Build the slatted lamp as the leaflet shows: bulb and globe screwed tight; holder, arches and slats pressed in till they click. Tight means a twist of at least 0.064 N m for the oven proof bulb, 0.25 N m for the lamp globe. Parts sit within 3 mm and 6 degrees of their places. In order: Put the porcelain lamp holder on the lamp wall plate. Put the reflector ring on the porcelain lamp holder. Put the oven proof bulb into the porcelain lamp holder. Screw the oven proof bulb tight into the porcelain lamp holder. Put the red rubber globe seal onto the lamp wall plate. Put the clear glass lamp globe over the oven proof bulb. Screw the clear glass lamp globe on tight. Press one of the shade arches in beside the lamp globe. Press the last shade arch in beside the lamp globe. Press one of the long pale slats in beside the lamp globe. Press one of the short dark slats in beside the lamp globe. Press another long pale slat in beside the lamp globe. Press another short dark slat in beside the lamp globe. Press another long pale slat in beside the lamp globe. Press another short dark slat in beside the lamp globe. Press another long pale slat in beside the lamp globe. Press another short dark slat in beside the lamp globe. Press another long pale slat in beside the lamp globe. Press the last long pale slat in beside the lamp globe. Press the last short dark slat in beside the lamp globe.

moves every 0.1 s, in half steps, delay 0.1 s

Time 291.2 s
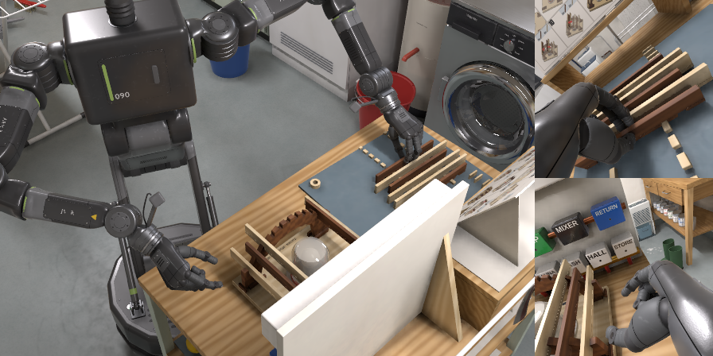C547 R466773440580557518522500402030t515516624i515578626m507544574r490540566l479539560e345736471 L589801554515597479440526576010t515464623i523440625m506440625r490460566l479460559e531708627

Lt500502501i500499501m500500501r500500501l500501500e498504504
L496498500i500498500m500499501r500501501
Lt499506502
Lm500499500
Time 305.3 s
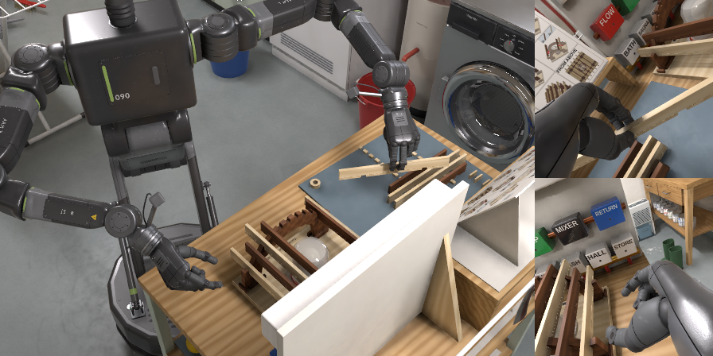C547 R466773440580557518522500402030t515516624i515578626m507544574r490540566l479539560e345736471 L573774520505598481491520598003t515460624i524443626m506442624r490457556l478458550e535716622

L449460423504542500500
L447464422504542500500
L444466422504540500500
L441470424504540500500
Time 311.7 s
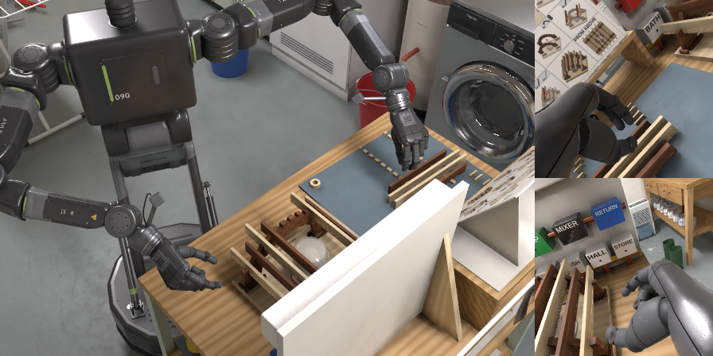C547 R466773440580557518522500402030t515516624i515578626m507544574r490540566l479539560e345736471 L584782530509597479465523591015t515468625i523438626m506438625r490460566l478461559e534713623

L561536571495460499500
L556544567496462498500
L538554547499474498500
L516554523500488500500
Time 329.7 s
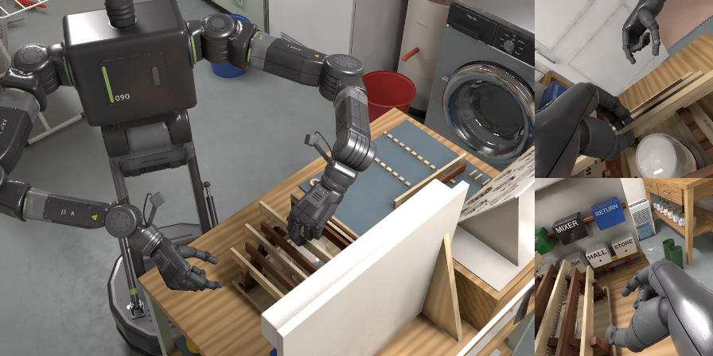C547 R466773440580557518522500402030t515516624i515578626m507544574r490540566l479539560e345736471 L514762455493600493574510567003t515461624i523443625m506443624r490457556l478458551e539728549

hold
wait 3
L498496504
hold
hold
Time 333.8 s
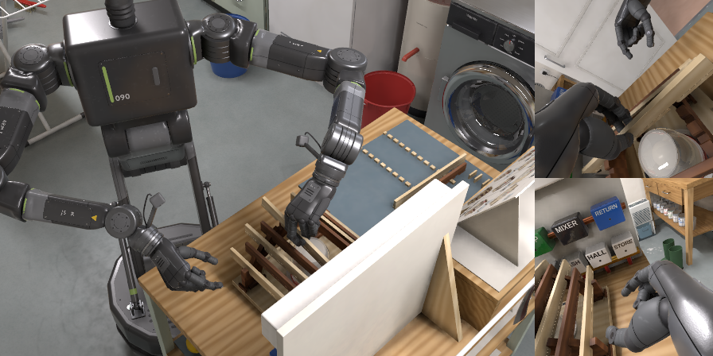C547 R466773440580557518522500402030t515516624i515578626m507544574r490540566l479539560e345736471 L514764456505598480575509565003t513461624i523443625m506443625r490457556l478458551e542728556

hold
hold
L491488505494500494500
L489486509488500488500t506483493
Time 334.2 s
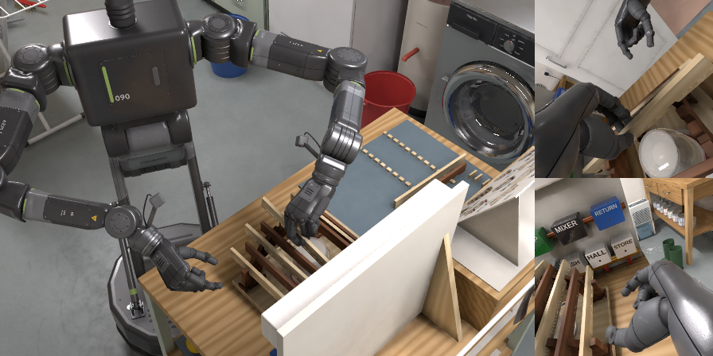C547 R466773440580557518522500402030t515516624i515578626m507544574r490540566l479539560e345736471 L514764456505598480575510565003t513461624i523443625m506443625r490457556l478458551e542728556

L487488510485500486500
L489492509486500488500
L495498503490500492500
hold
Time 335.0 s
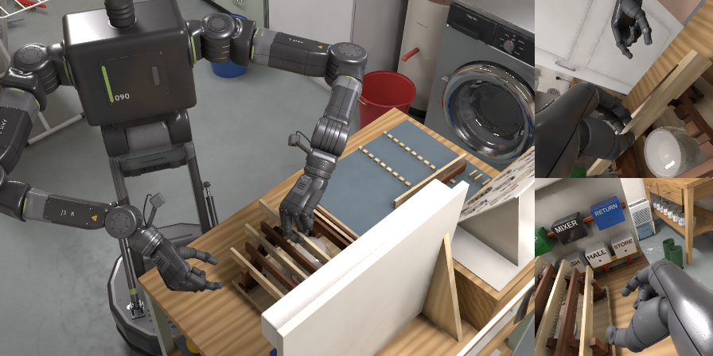C547 R466773440580557518522500402030t515516624i515578626m507544574r490540566l479539560e345736471 L513763457514595470576509564003t515461624i523443625m506443624r490457556l478458551e543727560

L497502502497502490500
L497506502496504489500
L497508502
L497508502
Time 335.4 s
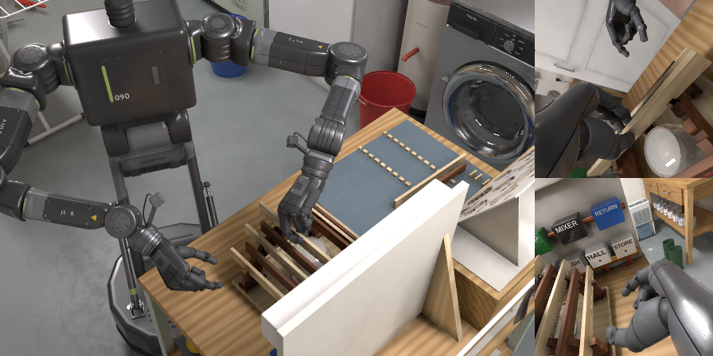C547 R466773440580557518522500402030t515516624i515578626m507544574r490540566l479539560e345736471 L513764457518593468577506563003t515461624i523443625m506443624r490457556l478458551e543727560

L498508501499500498500
L498508501
L497508502
L497508502
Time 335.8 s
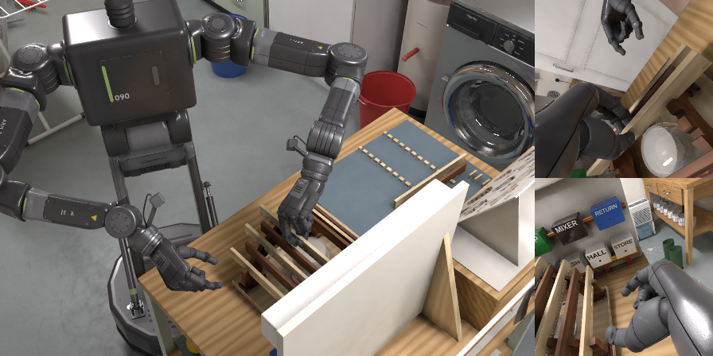C547 R466773440580557518522500402030t515516624i515578626m507544574r490540566l479539560e345736471 L513766457519593468577506563003t515461624i523443625m506443624r490457556l478458551e543728560

L497510502
L498510501
L498510501
hold
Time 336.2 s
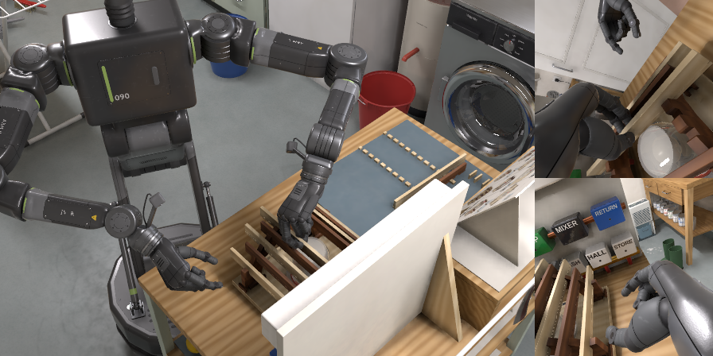C547 R466773440580557518522500402030t515516624i515578626m507544574r490540566l479539560e345736471 L513768457519593468577506563003t515461624i523443625m506443624r490457556l478458551e543729561

L498508501
hold
L498498501500500500500
hold
hold
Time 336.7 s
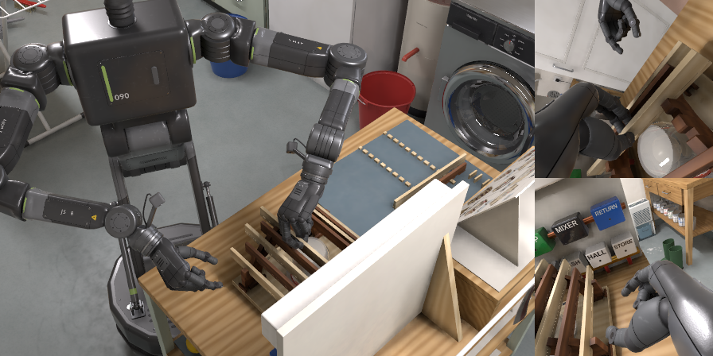C547 R466773440580557518522500402030t515516624i515578626m507544574r490540566l479539560e346736471 L513768457519593467577506563003t515461624i523443625m506443624r490457556l478458551e543729561

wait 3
L497496502t502485495i499507498m499507498
Lt501493498i500503499m500503499
L497494502t500501500i500500499m500500499
L499490503i500499500m500499500
L504470507501496502500t500501500i500498500m500498500
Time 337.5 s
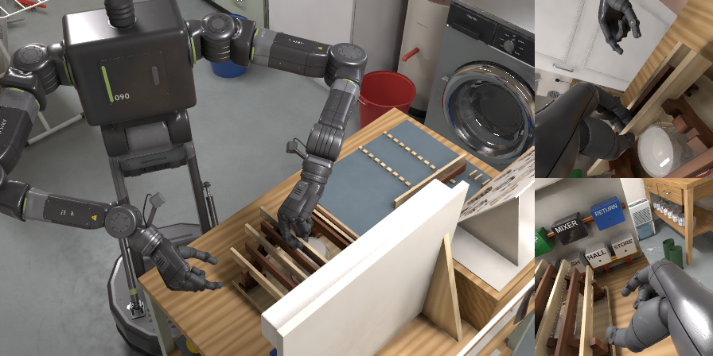C547 R466773440580557518522500402030t515516624i515578626m507544574r490540566l479539560e345736471 L513768457519593467577506563005t515462624i524442625m506442625r490457556l478458551e543729561

L515452514501492502500t500502500i500498500m500498500
L546456533499480505500t500503500i499498500m500498500
L573476552498470508500t500504500r500501502l500501501
L586496565497462511500t500504500i500499500r500501504l500502504
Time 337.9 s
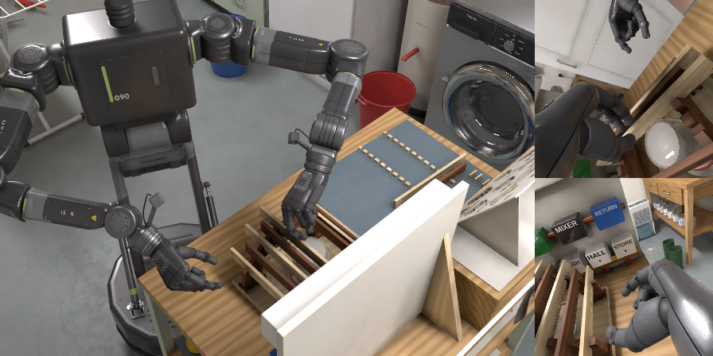C547 R466773440580557518522500402030t515516624i515578626m507544574r490540566l479539560e345736471 L517761460519593469573508568010t515464624i523439625m506440625r490457556l478458551e544727564

L584506571497460511500m500499500l501503504
L581516573497460511500r500501506l501501505
L580522576497462511500m500499500
L582526575497462511500r500501505l501500503
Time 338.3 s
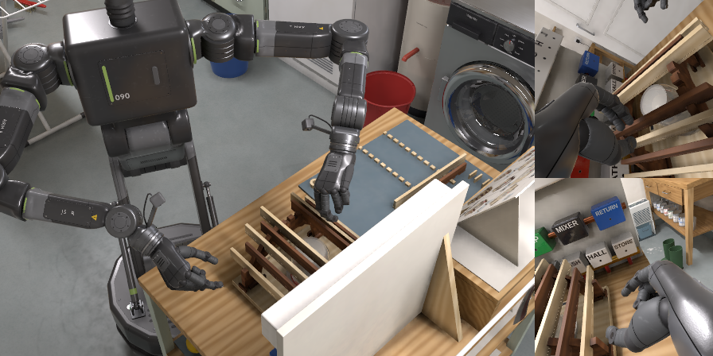C547 R466773440580557518522500402030t515516624i515578626m507544574r490540566l479539560e345736471 L534762473520594472552514584015t514468624i523438625m506439625r490459561l478461555e546724583

L584528571497462511500r500500502l500500502
L579526567499462510500r500500502l500500502
L578524568499460510500
L576522569497460511500
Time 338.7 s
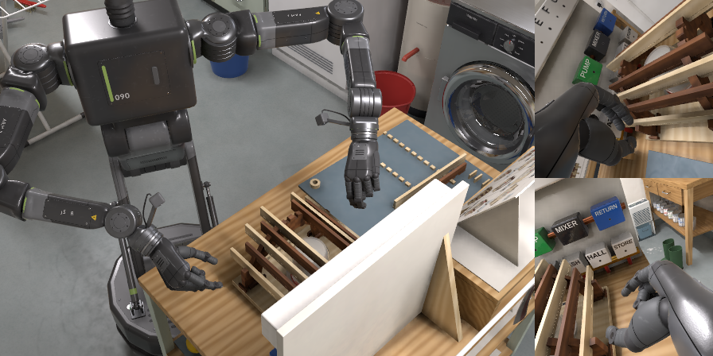C547 R466773440580557518522500402030t515516624i515578626m507544574r490540566l479539560e345736471 L551768487519595476528519594015t514468624i523438625m506438625r490460565l478461559e544719598

L575524572497460511500
L575526572497462511500e484480544
L575526574499462510500e484484540
L578522572497462511500e486486534
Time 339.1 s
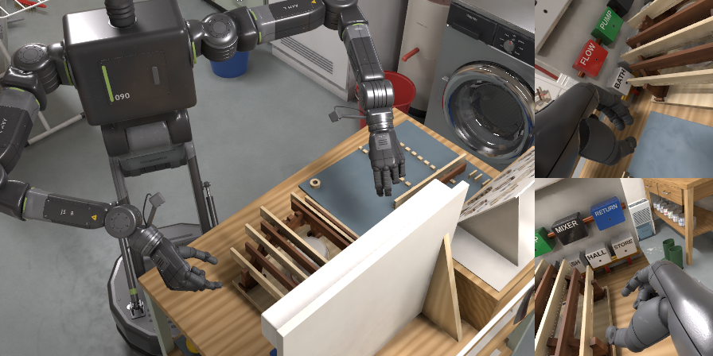C547 R466773440580557518522500402030t515516624i515578626m507544574r490540566l479539560e345736471 L566774501518596479500521598015t514468624i523438625m506438625r490460566l478461560e541714608

L581520573497460511500e487486529
L580520571497460511500
L579524574499460510500
L579526574499462510500
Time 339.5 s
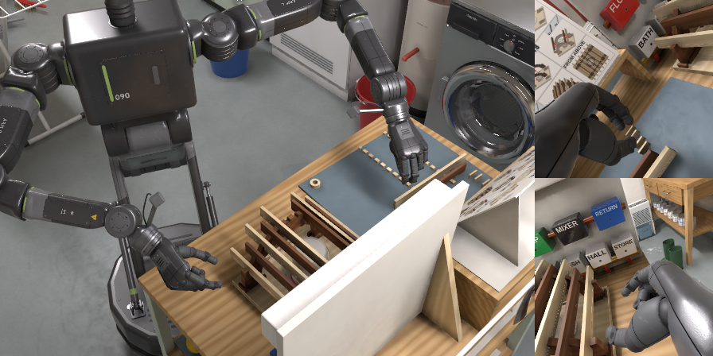C547 R466773440580557518522500402030t515516624i515578626m507544574r490540566l479539560e345736471 L582778515516597482473522594015t514468624i523438625m506438625r490460566l478461560e539711614

L582530575499462510500
L574538565499464510500
L564550560498466508500
L540558539499478505500
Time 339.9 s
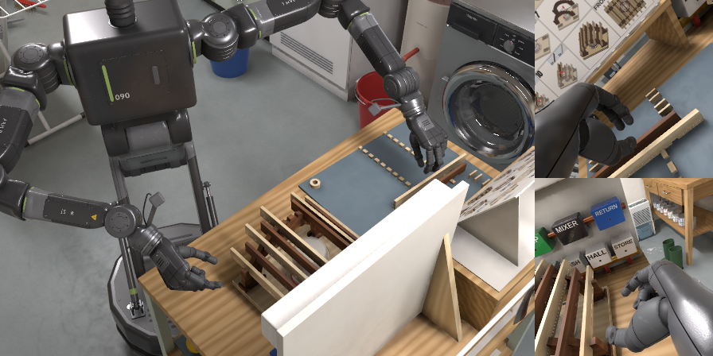C547 R466773440580557518522500402030t515516624i515578626m507544574r490540566l479539560e345736471 L598785530513598484448520583015t514468624i523438625m506438625r490460566l478461560e538710615

L521558523499488503500
L504536507
L498514501
hold
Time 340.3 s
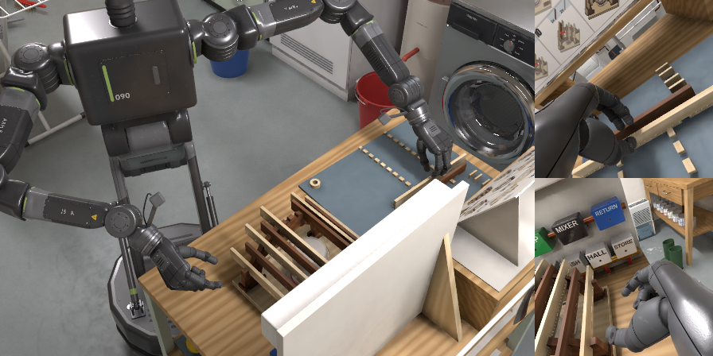C547 R466773440580557518522500402030t515516624i515578626m507544574r490540566l479539560e345736471 L604796535511598485439519577015t514468624i523438625m506438625r490460566l478461560e540713612

hold
hold
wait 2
L495498496
hold
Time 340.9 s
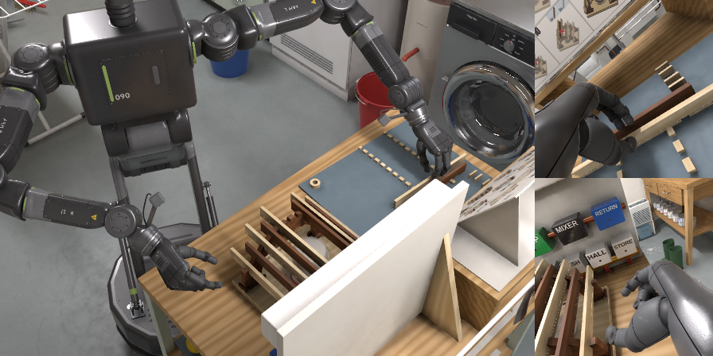C547 R466773440580557518522500402030t515516624i515578626m507544574r490540566l479539560e345736471 L604796535511598485439519577015t514468624i523438625m506438625r490460566l478461560e540713612

hold
hold
L498504501t501499500i500501500m500501500
L499510503t501496499i500501500
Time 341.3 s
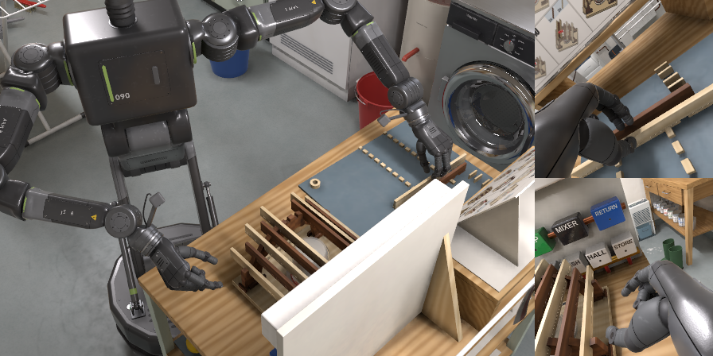C547 R466773440580557518522500402030t515516624i515578626m507544574r490540566l479539560e345736471 L604796535511598485439519577015t514468624i523438625m506438625r490460566l478461560e540713612

L499514503t500499500
L498514501t500496499m500502499
L495514503t501491497i500504499m500505498r500500497l501500498
L491512505t501500500i500499500m500501500r500501500l501500500
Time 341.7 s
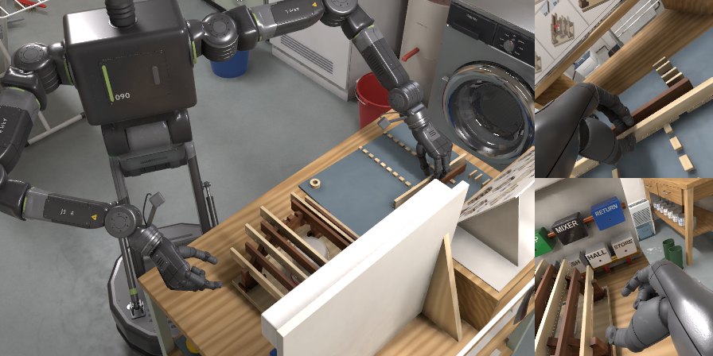C547 R466773440580557518522500402030t515516624i515578626m507544574r490540566l479539560e345736471 L604800535511598485439519577010t515465623i523439625m506440624r490460566l478461559e540714611

Lt500497499i500502499m500502499r500500499l500500499
L495502503t500495499i499503499m500503499r500500497l500500497
Lr500500497l501500497
Lm500504499r500500497l501499497
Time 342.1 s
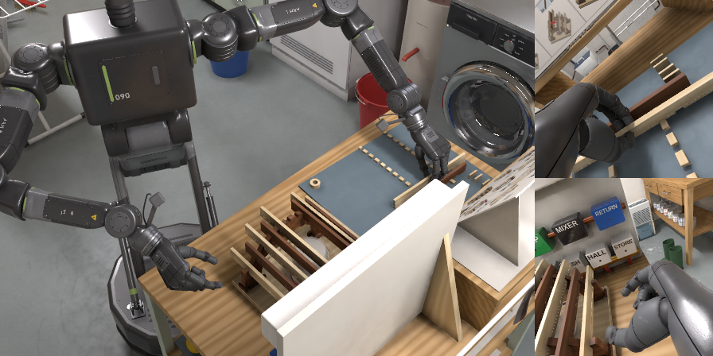C547 R466773440580557518522500402030t515516624i515578626m507544574r490540566l479539560e345736471 L603801536511598485439519577005t516461622i523441624m506441624r490460563l479461557e540715611

Lr500500497l501499498
Lt500495498i500504499l500500498
Lt501490496i499506498m500507497r500499497l500500498
Lt501489496i499507498l500500498
Lt501489496m499508497r500499498l500499498
L496496500r500499498
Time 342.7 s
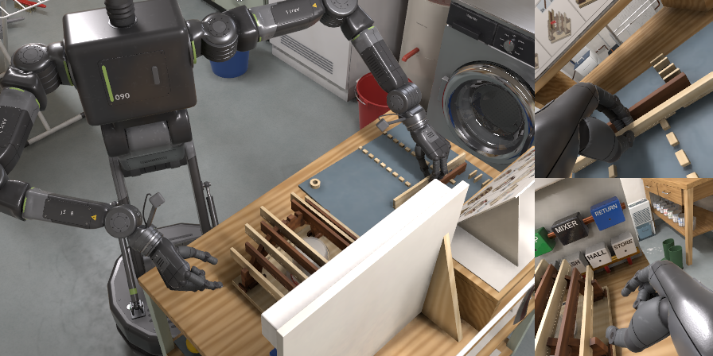C547 R466773440580557518522500402030t515516624i515578626m507544574r490540566l479539560e345736471 L603801536511598485439519577004t516460622i523441624m507441624r490459558l479460553e540715611

L497494502l500499499
L497486502r500499499l500499499
L497460502r499499499
L493432497500502500500
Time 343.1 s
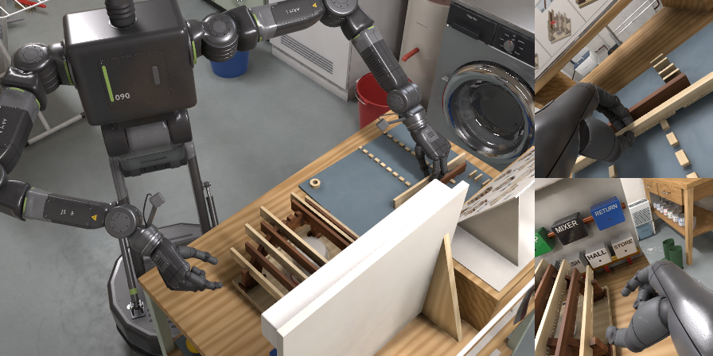C547 R466773440580557518522500402030t515516624i515578626m507544574r490540566l479539560e345736471 L603801536511598485439519577004t516460622i523441624m506442625r490458557l478459551e540715611

L472416477502512499500
L450420455502526499500t501487496i499507498r500499500
L432432440504536500500
L426444435504540500500
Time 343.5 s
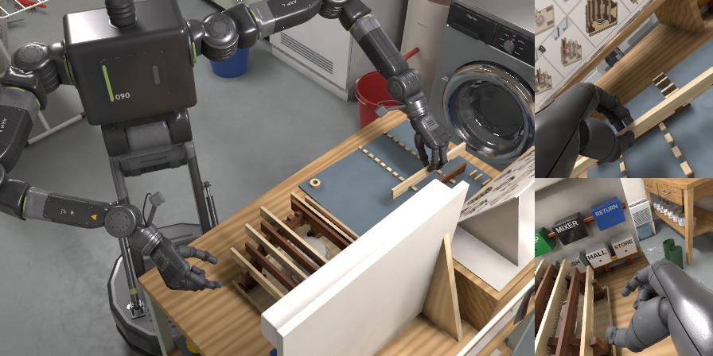C547 R466773440580557518522500402030t515516624i515578626m507544574r490540566l479539560e345736471 L599787533511598485445518582003t516460623i523442625m506443624r490458556l478458551e538710615

L422450432504542500500
L420450432504542500500
L419450430505542501500
L420450429504542500500
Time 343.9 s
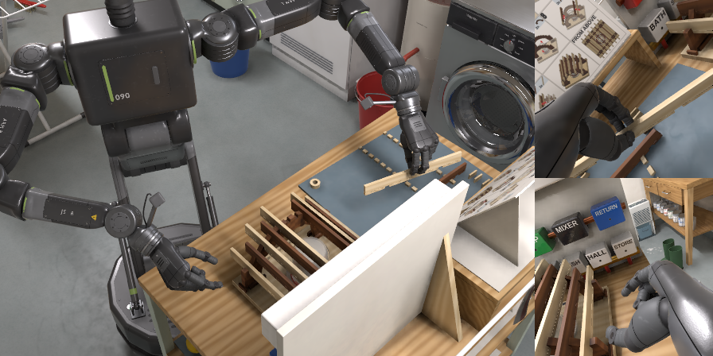C547 R466773440580557518522500402030t515516624i515578626m507544574r490540566l479539560e345736471 L584777520507599486470515594003t516460623i523442625m506442624r490457556l478458551e538711615

L425450428504542500500
L428448431504542500500
L427446429505542501500
L426446430505542501500
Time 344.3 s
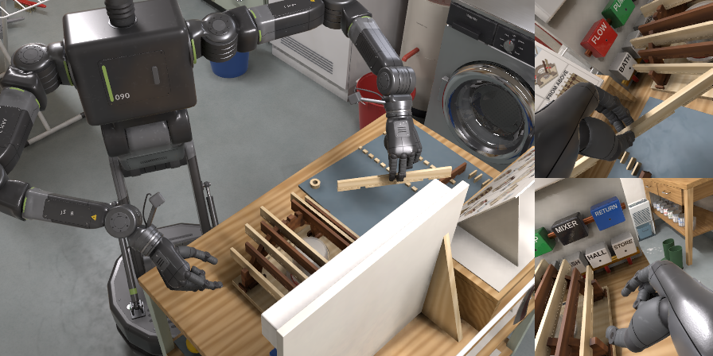C547 R466773440580557518522500402030t515516624i515578626m507544574r490540566l479539560e345736471 L570768506504599488498512599003t516460623i523442625m506442624r490457556l478458551e541715608

L426450430504542500500
L426456430504542500500
L425466428504542500500
L420476429504542500500e509516406
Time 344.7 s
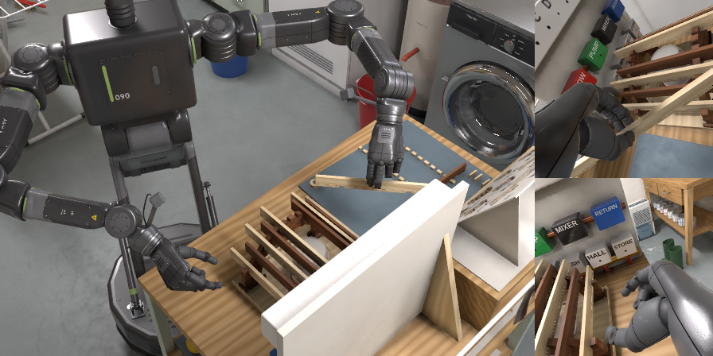C547 R466773440580557518522500402030t515516624i515578626m507544574r490540566l479539560e345736471 L556759492501600491526509596003t516460623i523442625m506442624r490457556l478458551e545719594

L419486430504542500500e504508405
L417490431504540500500
L416492429504540500500
L416494429504540500500
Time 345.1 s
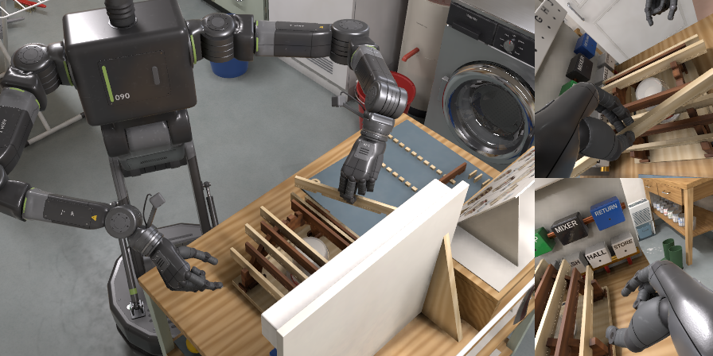C547 R466773440580557518522500402030t515516624i515578626m507544574r490540566l479539560e345736471 L540756478499600494552505585003t516460623i523442625m506442624r490457556l478458551e546722575

L422504435504538500500
L433514447503532498500
L459526471502520499500
L483528491t500487494i499508497m500508497
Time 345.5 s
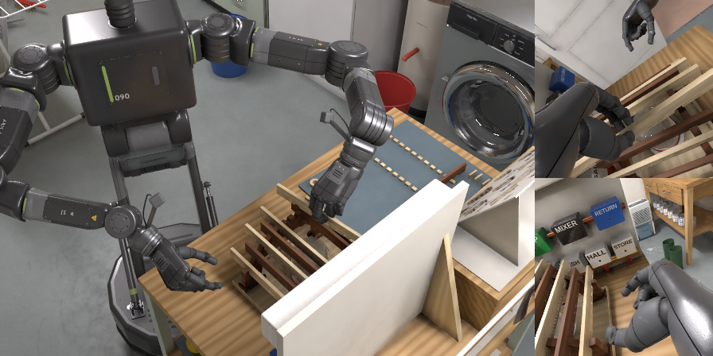C547 R466773440580557518522500402030t515516624i515578626m507544574r490540566l479539560e345736471 L525757465498600498572503569003t516460623i523442625m506442624r490457556l478458551e542724556

L498524504
L499512503
L498504501
hold
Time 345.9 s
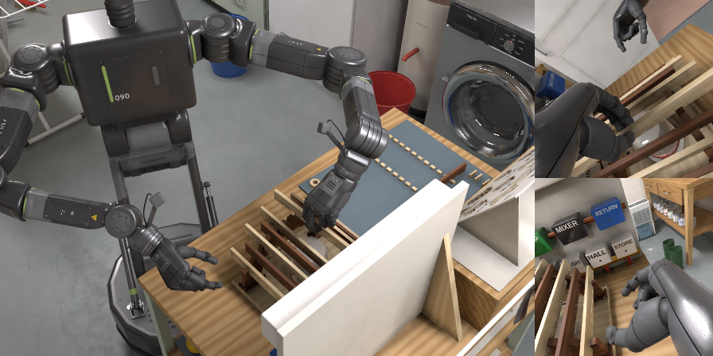C547 R466773440580557518522500402030t515516624i515578626m507544574r490540566l479539560e345736471 L523762464498600499575502566003t515461623i523442625m506443625r490457556l478458551e542726554

hold
hold
hold
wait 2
L498496504
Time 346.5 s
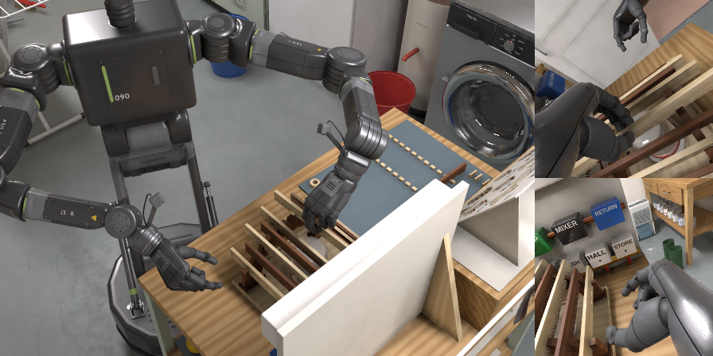C547 R466773440580557518522500402030t515516624i515578626m507544574r490540566l479539560e345736471 L523762463498600499575503567003t515461623i523442625m506443625r490457556l478458551e542726554

L499496505
hold
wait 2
L496498500
L496502500495504503500
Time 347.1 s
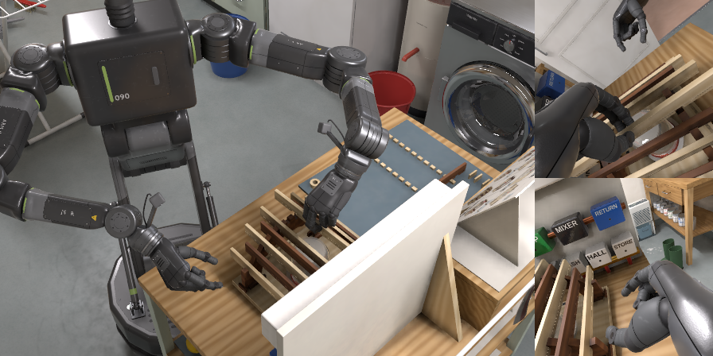C547 R466773440580557518522500402030t515516624i515578626m507544574r490540566l479539560e345736471 L523762464498600498575503567003t515461623i523442625m506443625r490457556l478458551e542726555

L496508500491506505500
L497510502491506505500
L497512502
L497510502
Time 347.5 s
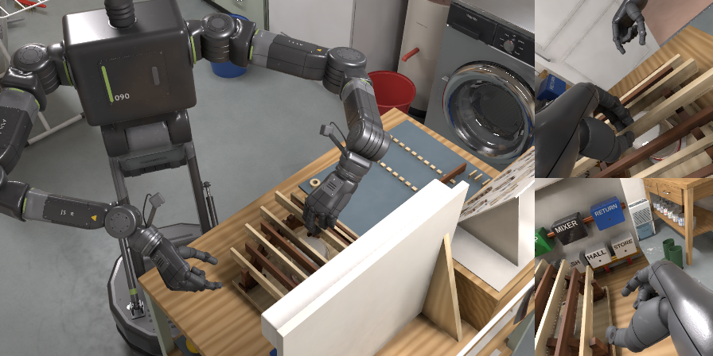C547 R466773440580557518522500402030t515516624i515578626m507544574r490540566l479539560e345736471 L523764464495600495576507564003t515461623i523442625m506443625r490457556l478458551e542728556

L498510501
L497508502
L496510500
L497510502
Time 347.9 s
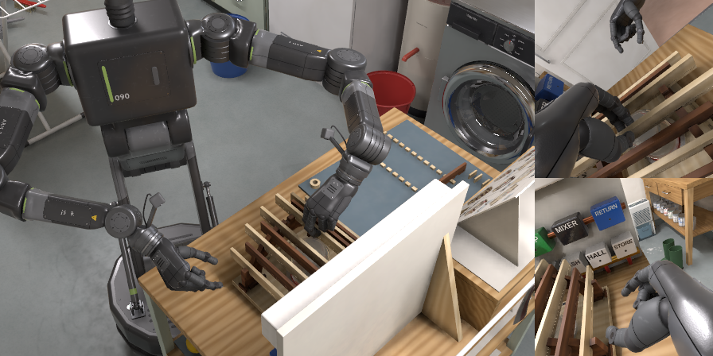C547 R466773440580557518522500402030t515516624i515578626m507544574r490540566l479539560e345736471 L523766464495600494577508564003t515461623i523442625m506443625r490457556l478458551e542729556

L498510501
L497510502
L497512499
hold
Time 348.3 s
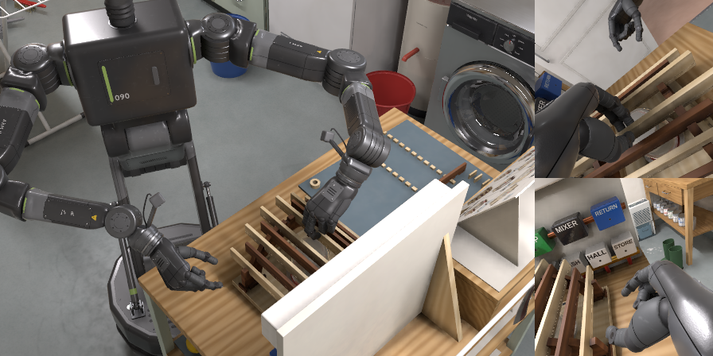C547 R466773440580557518522500402030t515516624i515578626m507544574r490540566l479539560e345736471 L523768464495600494577508564003t515461623i523443624m506443625r490457556l478458551e542729556

L498498501500500500500
hold
hold
L497498502
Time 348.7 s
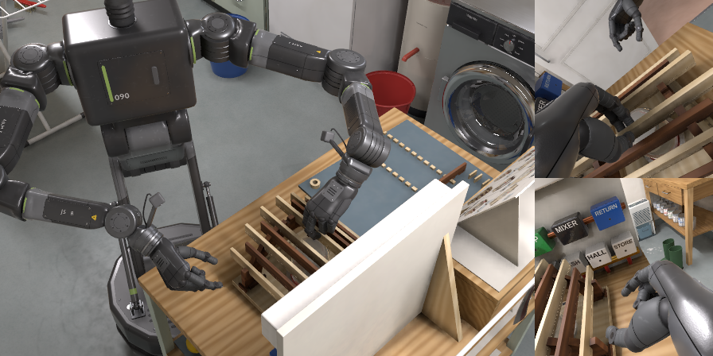C547 R466773440580557518522500402030t515516624i515578626m507544574r490540566l479539560e346736471 L523768463495600494577508564003t515461623i523443624m506443625r490457556l478458551e542730556

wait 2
L497496502t501489497i500505499m500505498
Lt500496499i500502500m500502499
L497494502t500501500i500499500m500499500
L499490503m500499500
L505470509500496500500t500502500i500498500m500498500
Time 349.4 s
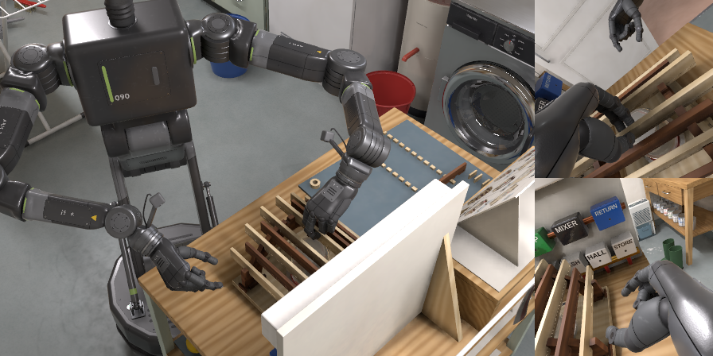C547 R466773440580557518522500402030t515516624i515578626m507544574r490540566l479539560e345736471 L523767464495600494577508564006t515463623i523442625m506442625r490457556l478458551e542729556

L516454519500490500500
L538466536502478499500
L557492552502468499500t500502500m500498500r500500503l500501501
L572514562503460501500t500503501i500499500r500500504l501502505
